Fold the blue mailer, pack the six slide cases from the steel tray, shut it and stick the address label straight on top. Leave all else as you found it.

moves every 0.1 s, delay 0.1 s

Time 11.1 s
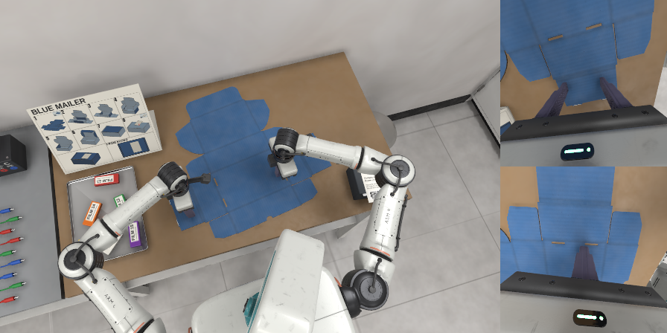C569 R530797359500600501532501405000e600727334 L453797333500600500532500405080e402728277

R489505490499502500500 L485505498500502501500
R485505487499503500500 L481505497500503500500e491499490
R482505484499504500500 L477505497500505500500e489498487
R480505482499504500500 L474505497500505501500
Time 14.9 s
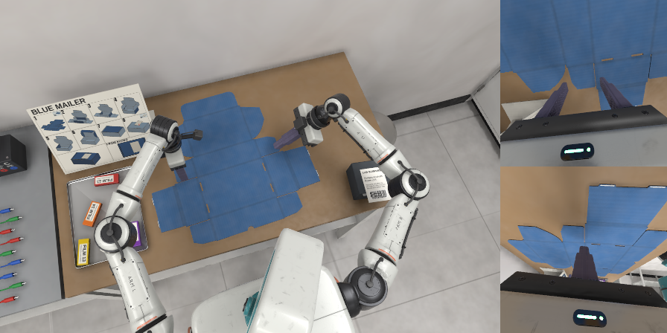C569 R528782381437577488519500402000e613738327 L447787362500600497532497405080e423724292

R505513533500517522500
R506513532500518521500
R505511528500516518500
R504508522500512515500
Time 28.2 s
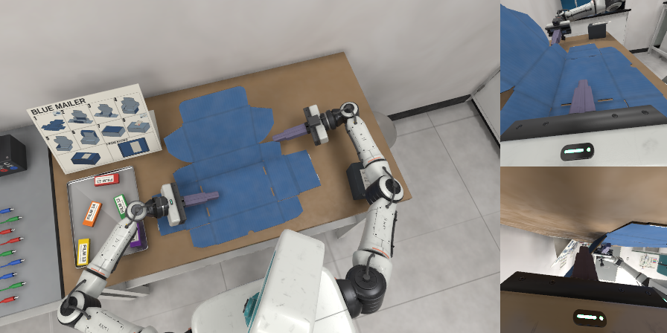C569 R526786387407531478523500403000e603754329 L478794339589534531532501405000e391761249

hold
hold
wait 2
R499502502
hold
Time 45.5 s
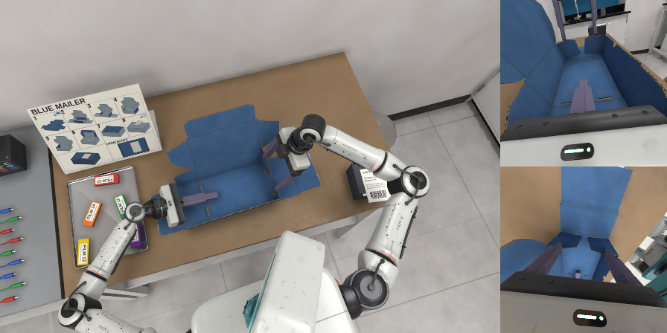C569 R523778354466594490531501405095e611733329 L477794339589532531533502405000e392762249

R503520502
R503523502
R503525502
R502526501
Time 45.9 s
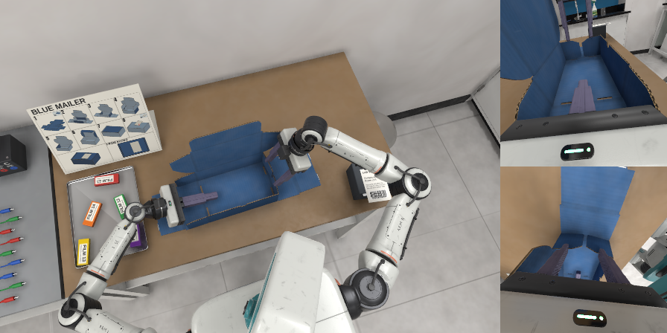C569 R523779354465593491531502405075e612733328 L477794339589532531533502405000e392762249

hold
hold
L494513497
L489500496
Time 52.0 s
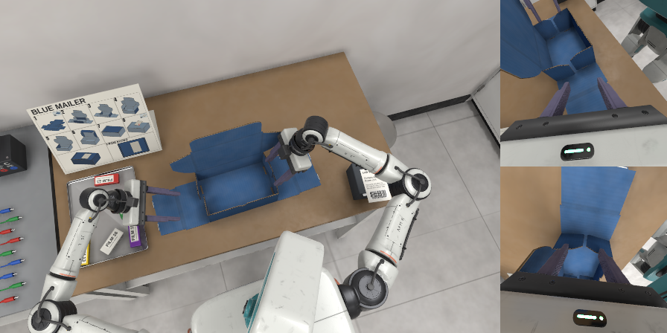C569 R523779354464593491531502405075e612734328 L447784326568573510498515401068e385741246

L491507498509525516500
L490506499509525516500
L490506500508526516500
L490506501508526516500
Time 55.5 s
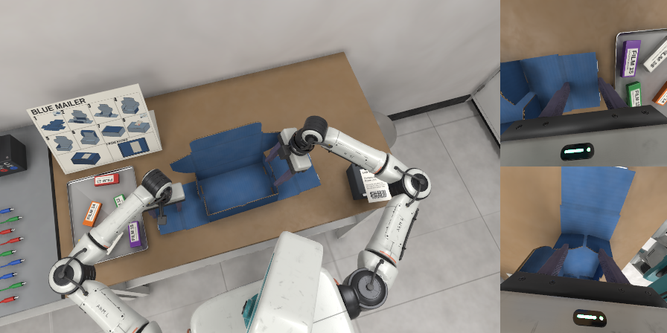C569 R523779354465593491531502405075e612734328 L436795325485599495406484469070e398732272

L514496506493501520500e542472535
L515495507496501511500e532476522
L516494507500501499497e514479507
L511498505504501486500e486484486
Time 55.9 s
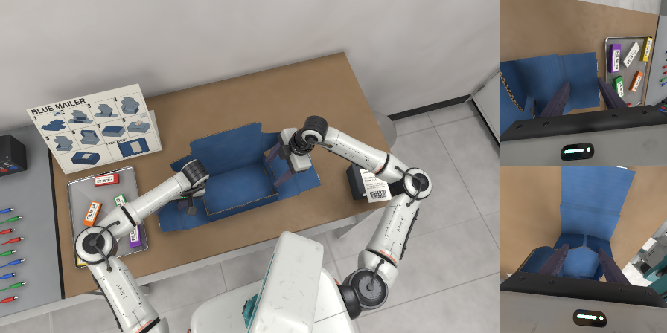C569 R523779354465593491531502405075e613733328 L437791326454587485417452472070e414720287

L501506502507501477507e462496468
L494512500509500472500
L492513499509500471500
L493514500508500473500e460525451
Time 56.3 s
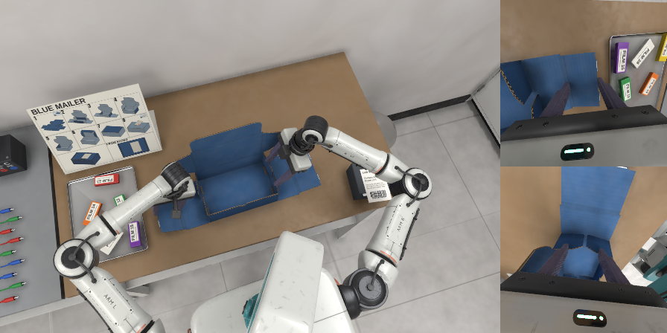C569 R523779354464593490531502405075e613733328 L437792326478597493408477470069e402718275

L496514501507500476500
L501510502504500486500
L505504504
L505499504
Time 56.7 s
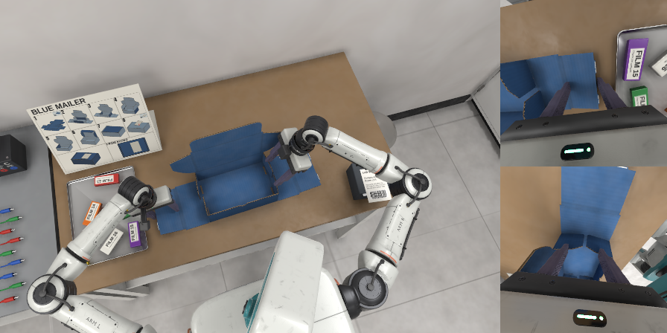C569 R523779354464593490531502405075e613733328 L435796325511599504406512469068e389727259

L503496504499500501500
L507489504499500503500
L511482506499500504500
L515480507499500503500
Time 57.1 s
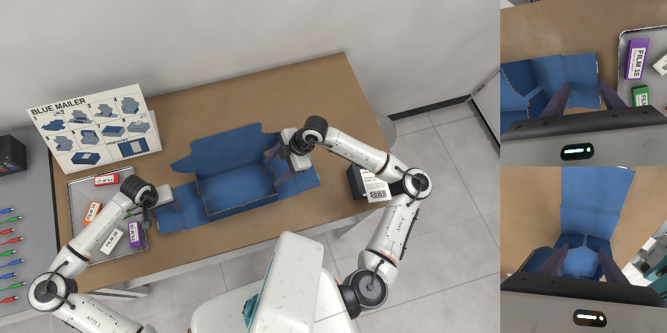C569 R523779354464593490531502405075e613733328 L436794325509600503405509469069e390725261

L517482508499500503500
L520486509499500503500
L521490509499500503500
L516499507499500502500
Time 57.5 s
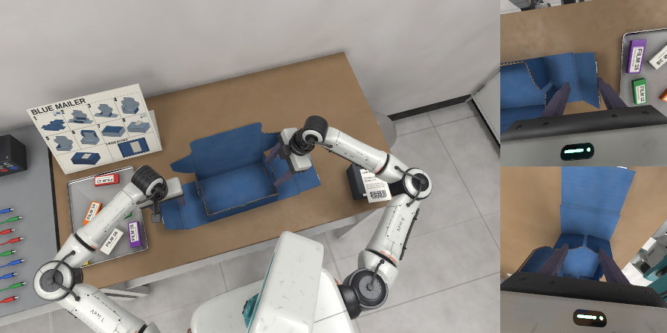C569 R523779354464593490531502405075e613733328 L443785327503600502405503469068e395720268

L510508505499500501500
L501518503
L494524501
L493519500
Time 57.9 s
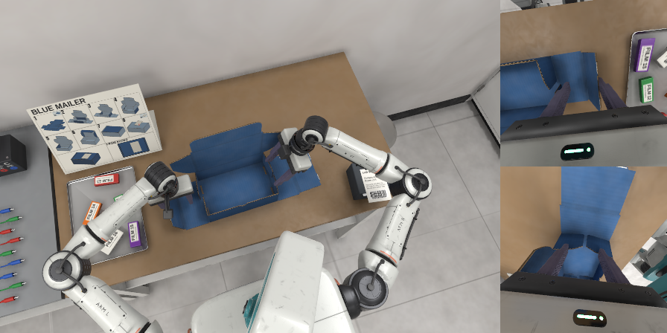C569 R523779354464593490531502405075e613733328 L447787329500600501405500469068e398720272

L497511501500500500500
hold
hold
L500502502
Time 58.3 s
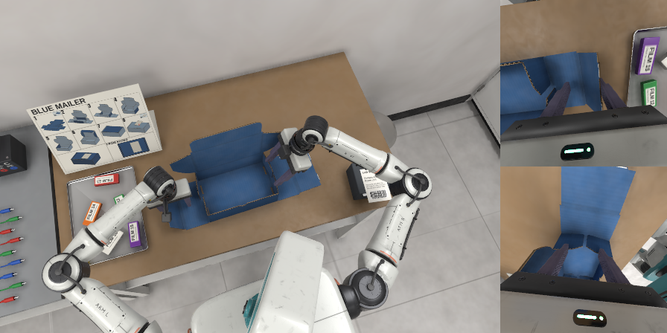C569 R523779354464593490531502405075e613733328 L445792328500600501405500469068e397723271

hold
L500502502499500500460
L500501502499500500460
L500501502500500500460
L500502502500500500500
L500502502499500500460
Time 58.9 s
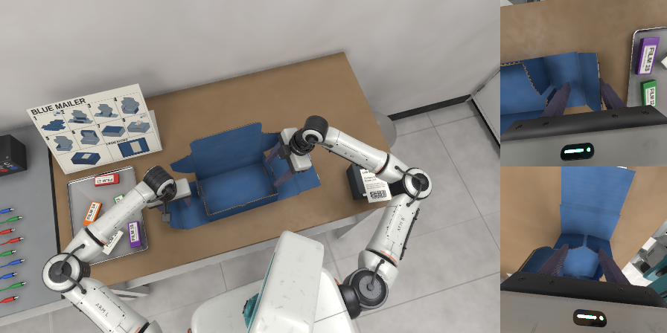C569 R523779354464593490531502405075e613733328 L445792328500600501405500469057e397723271

L500502502499500500464
hold
hold
hold
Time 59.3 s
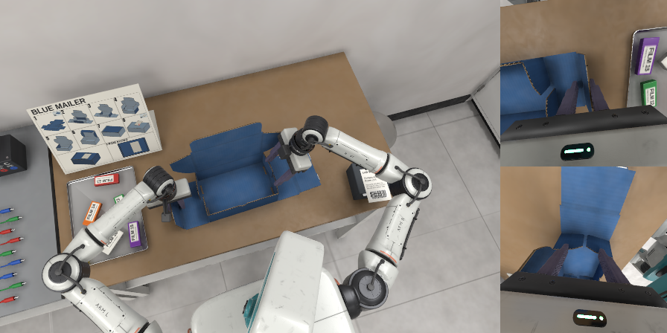C569 R523779354464593490531502405075e613733328 L445792328500600500405500469022e397723271

hold
L499500502
L502490503
L506479504
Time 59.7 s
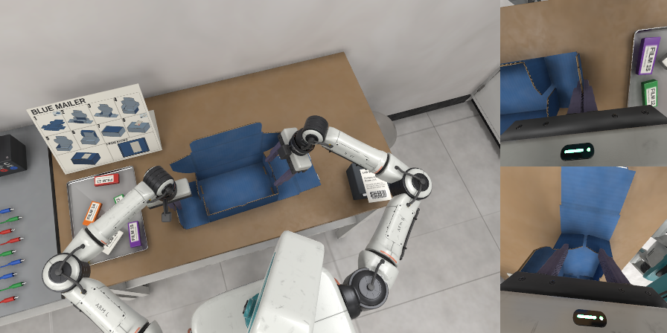C569 R523779354464593490531502405075e613733328 L445792328501600501405501469002e397723271

L511474506
L514474507
R501525500 L518477508e512485510
L522481510
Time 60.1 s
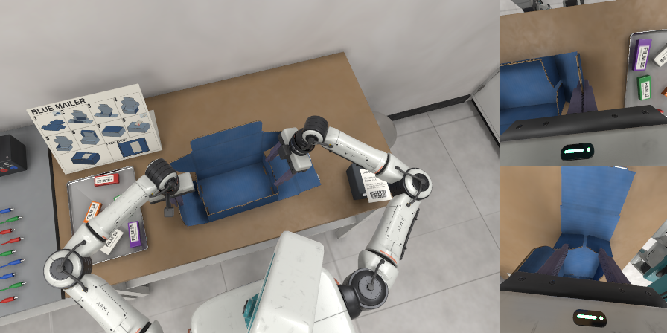C569 R524779354464593491531502405076e613733328 L449781329499600500405499469002e400718273

L524485510
L525488511
L525492511
L523496510
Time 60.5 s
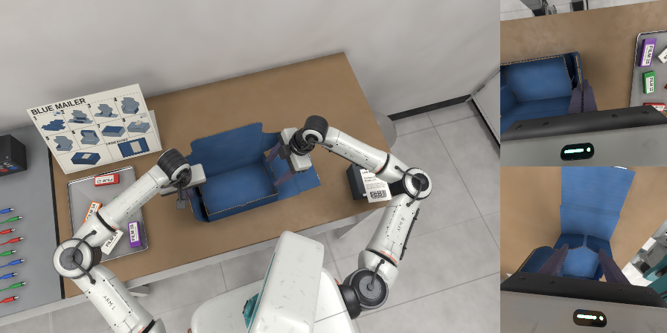C569 R523779354464593490531502405075e613733328 L459774333499600500405499469002e407713279

L515499507
hold
hold
hold
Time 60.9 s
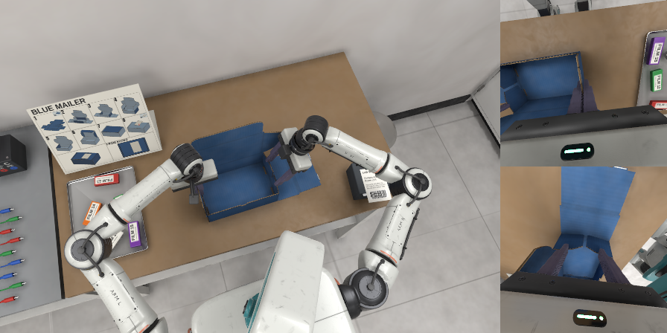C569 R524779354464593490531502405075e613733328 L465772335499600500405499469002e412712283

L500502502500500500540
L500502502500500500540
L500502503500500500540
L500501503500500499540
L500501503500500499540
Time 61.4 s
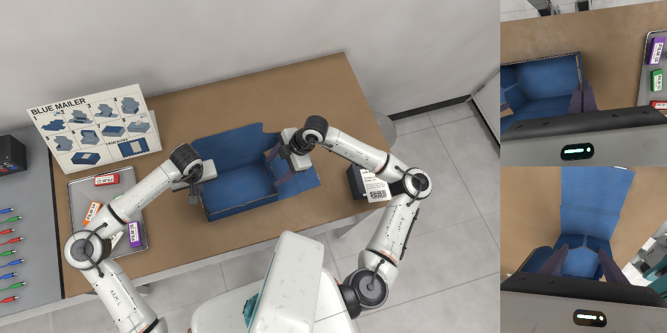C569 R524779354465593490531502405075e613733328 L465772335500600500405500469004e412712283

L500502502500500500526
L500502502
hold
hold
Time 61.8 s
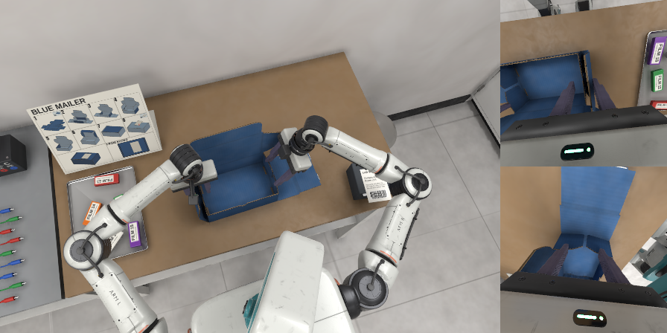C569 R523779354464593490531502405075e613733328 L465772335500600501405500469052e412712283

hold
L506498505
L519492509
L526492512
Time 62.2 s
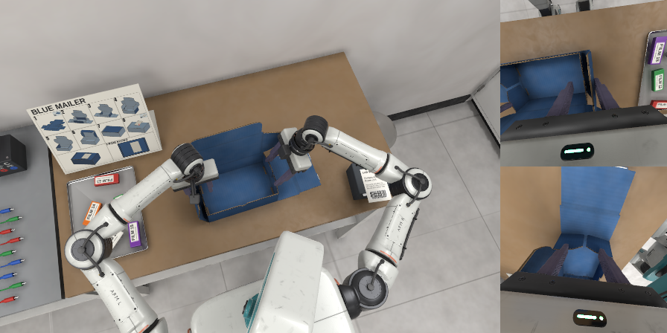C569 R523779354464593490531502405075e613733328 L467771335500600501405500469052e412712283

L526500511
L524509510
L523516510
L519523509
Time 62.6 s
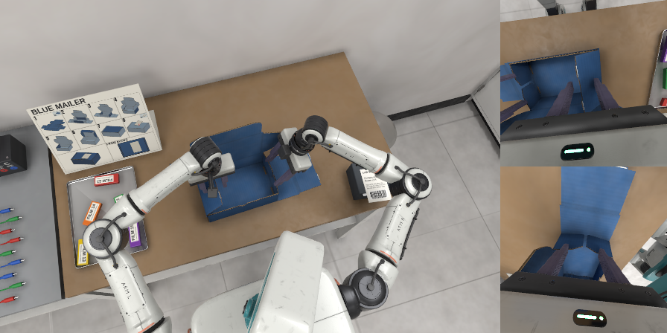C569 R523779354464593490531502405075e612733328 L478771339500600500405500469052e422711289

L513530507
L506534505e502512504
L501534503
L498531502
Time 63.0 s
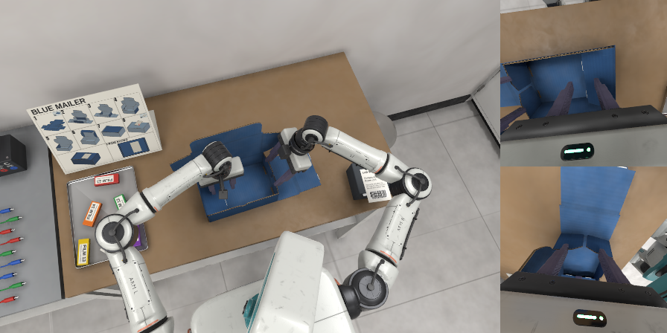C569 R523779354464593490531502405076e612733328 L483783341499600500405499469052e426715293

L496525501
L497502501
L501468503
L496450502501500497500
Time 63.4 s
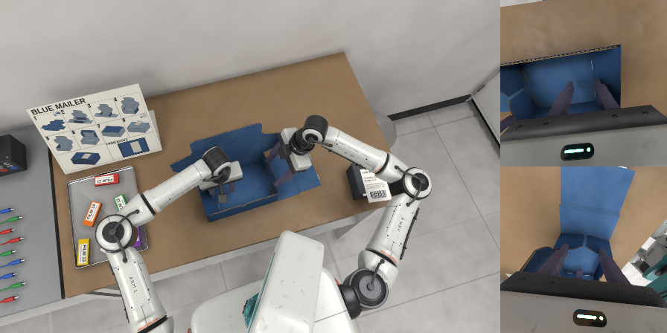C569 R523779354464593489531501405075e612733328 L482787340500600500405500469051e425719293

L483455496502500492500
L466467491503500486500
L455477488505500482500
L451488486507500478500
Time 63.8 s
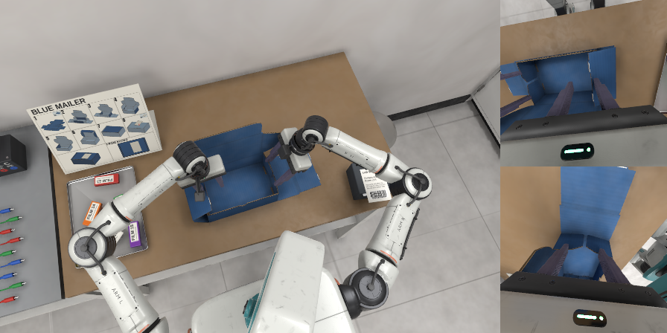C569 R523779354464593490531502405075e613733328 L473768337515599505406516469052e414713285

L453498486507500474500
L458508489508500472500e454538434
L464517491508500470500e466536434
L476524494509501470500
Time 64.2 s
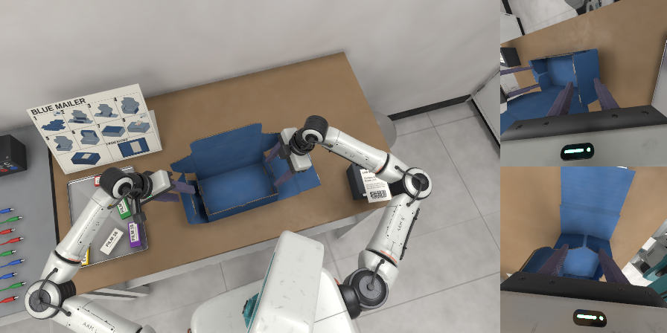C569 R523779354464593490531502405075e613733328 L454768331551584517420554474052e389726258

L491530500509500473500
L500526504506500480500
L501516504503500489500
hold
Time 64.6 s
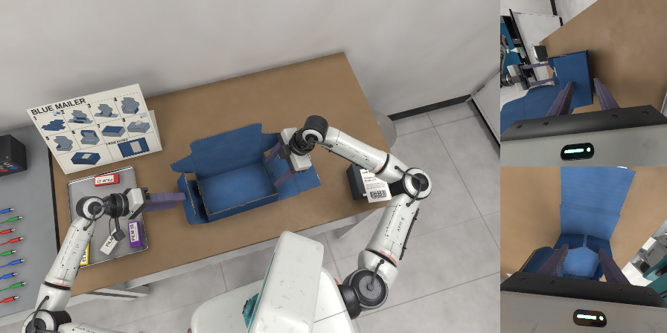C569 R523779354464593490531502405075e613734328 L450778330577558525444581482052e383740240

L500503502
hold
hold
hold
L511507506500500498500
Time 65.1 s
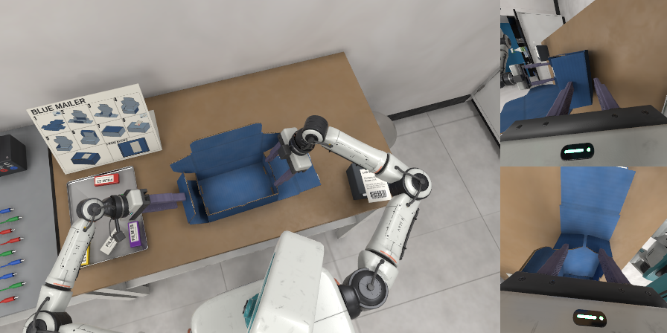C569 R523779354464593490531502405075e612733328 L450779330578557526445582483052e383741239

L521511509500500497500
L524508509498500504500
L522501509495500514500
L521496509493500520500
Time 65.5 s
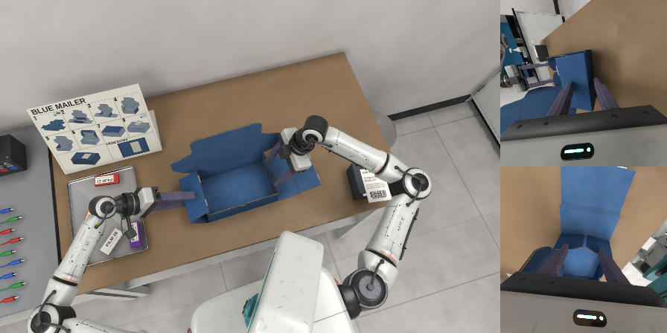C569 R523779354464593490531502405075e613733328 L458781332576560525443580481052e384742243

L520495509492500523500
L519497509492500524500e518469544
L518500508492500523500e525468546
L516504508492500523500
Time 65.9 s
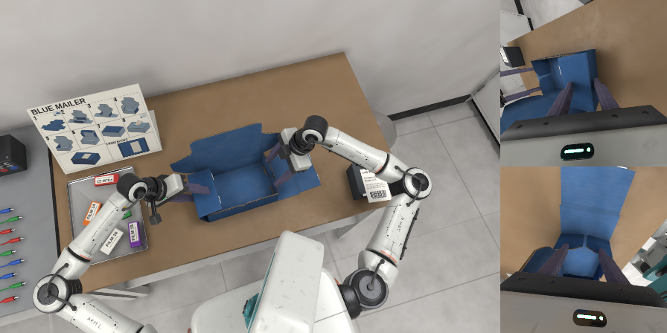C569 R523779354464593490531502405075e612733328 L467779335551585517420553474052e390732260

L513509507492500525500
L508516505492500526500
L502523503492500525500
L497525501493500519500
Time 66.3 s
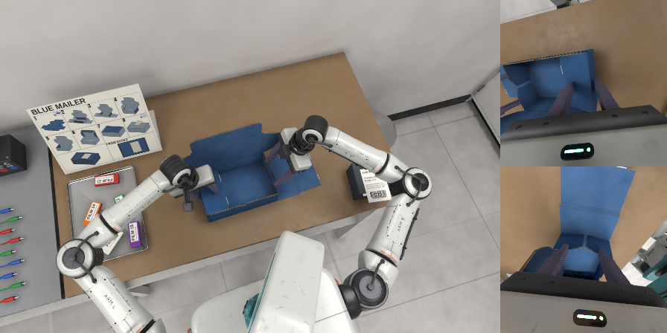C569 R523779354464593490531502405076e612733328 L471783337516599506406517469052e405720279

L494522500496500512500
L494513501498500506500
hold
hold
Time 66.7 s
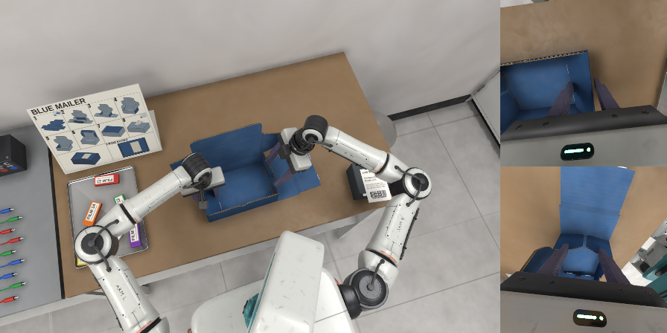C569 R523779354464593490531501405076e612733328 L469789336500600500405500469052e414719286

L500502502
L500502502500500500460
L498502501500500500460
L496502501499500500460
L495502501499500500462
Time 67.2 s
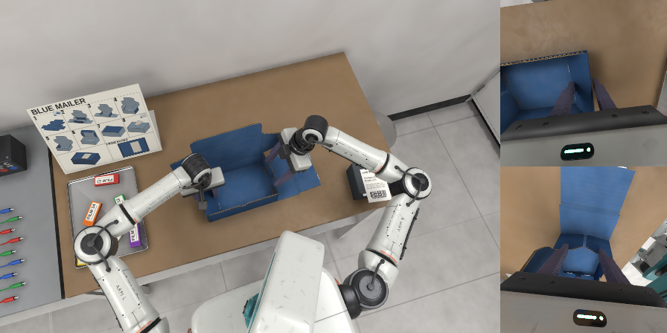C569 R523779354464593489531501405076e612733328 L469789336500600501405500469035e413719286

L497502502
L499502502
L497501502
L499502502
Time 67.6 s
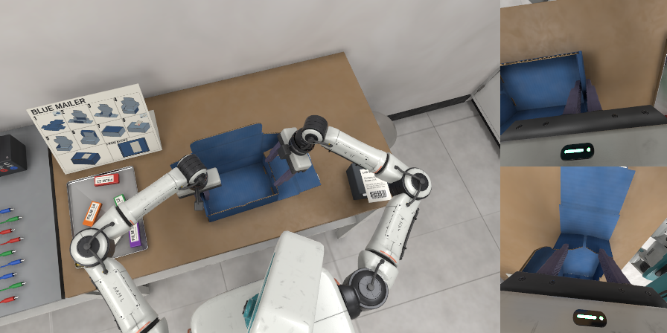C569 R523779354464593489531501405076e612733328 L467789335500600500405500469012e412719285

R502523501
R500516500 L500506503500500500496
R497507499 L500510503
R493498498 L500514503
